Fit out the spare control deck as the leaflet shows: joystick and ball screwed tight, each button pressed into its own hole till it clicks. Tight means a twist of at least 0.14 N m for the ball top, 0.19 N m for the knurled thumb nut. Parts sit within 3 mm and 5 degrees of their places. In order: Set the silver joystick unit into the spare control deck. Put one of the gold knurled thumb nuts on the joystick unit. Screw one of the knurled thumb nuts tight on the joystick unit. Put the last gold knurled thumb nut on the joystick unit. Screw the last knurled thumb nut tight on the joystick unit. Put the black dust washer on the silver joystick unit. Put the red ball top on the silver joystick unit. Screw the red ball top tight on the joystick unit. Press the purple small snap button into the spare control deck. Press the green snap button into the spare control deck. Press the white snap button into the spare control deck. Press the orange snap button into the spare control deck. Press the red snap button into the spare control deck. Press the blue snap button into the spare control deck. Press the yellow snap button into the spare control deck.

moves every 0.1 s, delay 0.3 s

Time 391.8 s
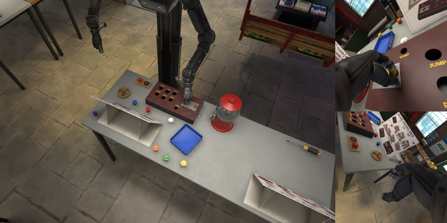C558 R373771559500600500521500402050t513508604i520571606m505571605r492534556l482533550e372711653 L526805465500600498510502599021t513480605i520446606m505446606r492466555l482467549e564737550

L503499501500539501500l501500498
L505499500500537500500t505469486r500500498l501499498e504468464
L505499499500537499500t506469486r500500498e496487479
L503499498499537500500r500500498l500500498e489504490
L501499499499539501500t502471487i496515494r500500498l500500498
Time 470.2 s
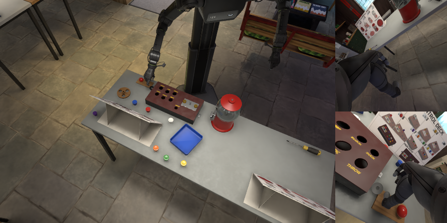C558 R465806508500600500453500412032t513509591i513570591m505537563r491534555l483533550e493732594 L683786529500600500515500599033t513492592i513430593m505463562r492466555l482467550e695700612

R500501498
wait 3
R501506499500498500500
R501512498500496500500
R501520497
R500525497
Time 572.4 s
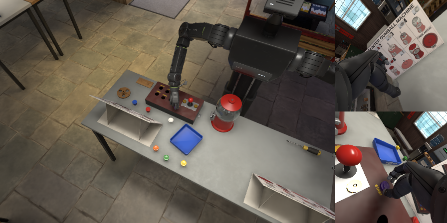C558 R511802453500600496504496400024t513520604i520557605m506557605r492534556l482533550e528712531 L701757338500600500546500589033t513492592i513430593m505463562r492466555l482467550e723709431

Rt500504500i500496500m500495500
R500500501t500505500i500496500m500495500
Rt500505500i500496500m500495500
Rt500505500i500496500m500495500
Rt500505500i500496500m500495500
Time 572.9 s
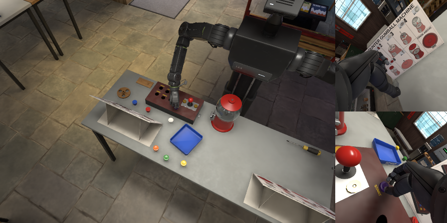C558 R511801453500600496504496400011t513526605i520551605m506549605r492534556l482532550e527712531 L701757338500600500546500589033t513492592i513430593m505463562r492466555l482467550e723709431

Rt500505500i500496500
R500501500t500505500i500495500
R500502500t500502499i500499500m500499499
R500504500t500507498i499497499m499496498r500500499l500500499
R500505500t501512496i498495498m499494497r500500497l500500498
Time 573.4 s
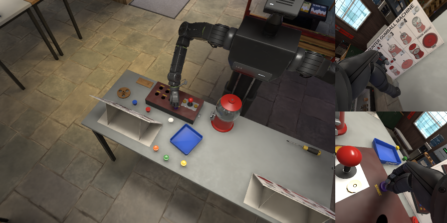C558 R511801453500600496504496400000t513533605i520545605m506542606r492534556l482532550e527711531 L701757338500600500546500589033t513492592i513430593m505463562r492466555l482467550e723709431

R499505499t501515494i498493497m499493496l501500498
R499506499r500500497l501500498
R500505499r500500498l501501498
R500505500r500500498l500500498
R500505500r500500498l500500498
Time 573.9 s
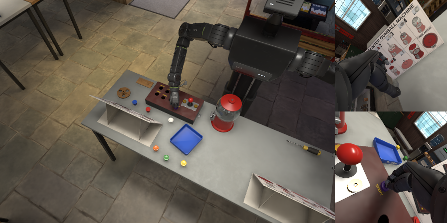C558 R511803453500600496505496400000t513537604i519543605m505541605r492534553l482533548e527712530 L701757338500600500546500589033t513492592i513430593m505463562r492466555l482467550e723709431

Rr500500498l500500498
Rr500500498
Rr500500498l500501498
hold
Rr499501499
Rl500501499
Rr500501499
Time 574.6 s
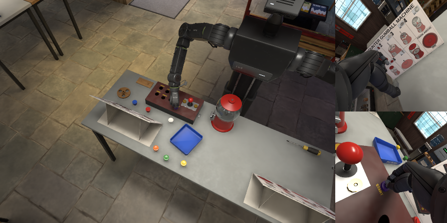C558 R511803453500600496505496400000t513537603i519543605m505540604r492534549l482534544e527713530 L701757339500600500546500589033t513492592i513430593m505463562r492466555l482467550e723709431

Rr500501499
R499501500r500501499
R500496499
R500487499r500501499
R500478498500501500500
R499471492500501500500
R497472483500502500500
R492479467500504500500t501506497i499498498m500499498r500499501l500500501
R488488452500505500500t500499500i500501500m500503500r500499503l500499503
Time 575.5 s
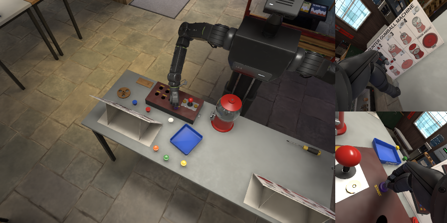C558 R511801453500600496504496400000t513537603i519543605m505540604r492536547l482535543e527711531 L700757338500600500546500589033t513492592i513430593m505463562r492466555l482467550e723709431

R485497439500506500500t500489501i501509501m500512501r500499505l501498506
R484502431500506500500t500494501i501504501m500506501r500499505l500499504
R484505427500506500500t500490501i500508500m500509501
R485506425500506500500t500497500i500502500m500502500l500500501
R486506425500506500500t500492500i500507500m500507500r500500502l500500501e499544435
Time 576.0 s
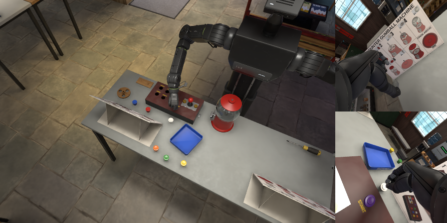C558 R509793440500600497500497400000t513535604i520546605m505545604r492535550l482533546e528718527 L701757338500600500546500589033t513492592i513430593m505463562r492466555l482467550e723709431

R486506426499506500500t500498500i500502500m500502500l500500501
R486506425499506500500t500493500i500507500m500507500r500500502l500500501
R486506425499507500500t500498500i500502500m500502500
R485506424499506501500t500493500i500507500m500507500l501500501
R485507424500506501500t500489500i500511500m500511500
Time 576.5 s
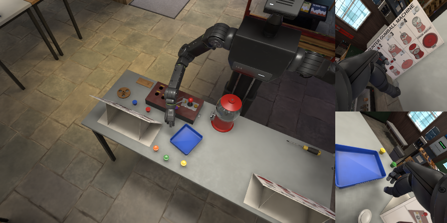C558 R503796412500600497492497400018t513524604i520554605m505555605r492534554l482533549e527736504 L701757338500600500546500589033t513492592i513430593m505463562r492466555l482467550e723709431

R486509428500506501500t500486500i500514500m500514500
R488511435500506501500
R490513447
R492515459499504501500
R494515473
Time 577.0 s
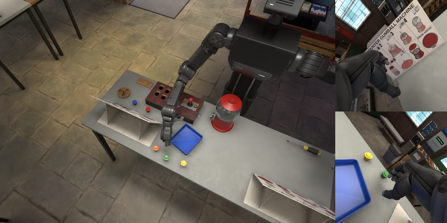C558 R498799383500600497483497401042t513513605i520567606m505567605r492534555l482533550e527743475 L701757338500600500546500589033t513492592i513430593m505463562r492466555l482467550e723709431

R497513485
R498509493
R499506498
R499503499
R499501500500501500500
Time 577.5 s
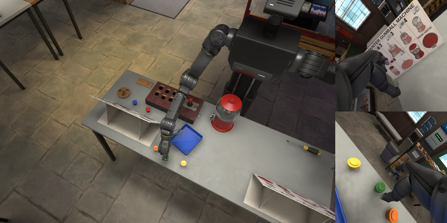C558 R495804367499600497478497402052t513507604i520572605m505572605r492534555l482533550e527741456 L701757338500600500546500589033t513492592i513430593m505463562r492466555l482467550e723709431

hold
hold
R500500502
hold
R500501502
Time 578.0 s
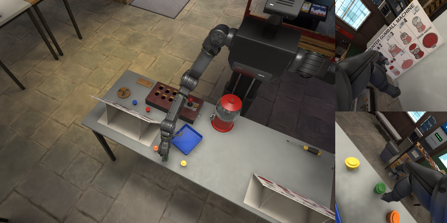C558 R494806366499600497478497403052t513507604i520572605m505572605r492534555l482533550e528741454 L701757338500600500546500589033t513492592i513430593m505463562r492466555l482467550e723709431

R500505501
R499510501
R499515500
R499519501
R500519501
R500517501
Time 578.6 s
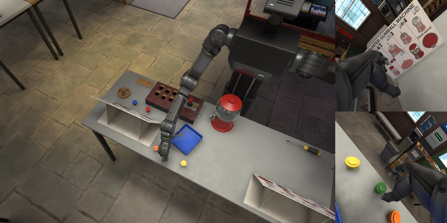C558 R494807366499600497478497403052t513507604i520572605m505572605r492534555l482533550e528741454 L701757338500600500546500589033t513492592i513430593m505463562r492466555l482467550e723709431

R500513501
R500510501t500504500i500497500m500497500
R499507501t500506500i500496500m500495500
R499505501i500495500m500495500
Rt500505500i500495500m500495500
